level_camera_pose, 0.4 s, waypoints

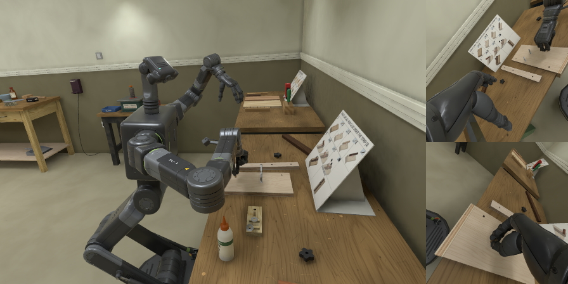R 55 530 985, 1 100 -1, 27 1 96, 0, tips 15 38 124, 24 51 126, 7 54 126, -10 40 63, -22 39 58. L 62 301 1342, 0 100 0, -80 0 60, 96, tips 15 12 123, 21 -106 124, 4 -106 125, -13 -107 122, -28 -104 102. Base. Camera 1466, -3 37 93, 100 7 0
R514632496501600499527501596000t500500500i500500500m500500500r500500500l500500500 L516575586500600500420500560096t500500500i500500500m500500500r500500500l500500500 B500500500

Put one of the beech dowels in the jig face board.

R508633517502600500511500599000t500503499i500499500m500499499l501500500 L516576586
